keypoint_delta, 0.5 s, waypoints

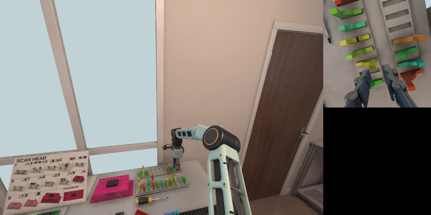R 102 642 637, -1 100 -1, -18 1 98, 27. Base. Camera 758, 0 28 96, 100 0 0

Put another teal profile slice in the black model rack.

R504517591500500502500499502
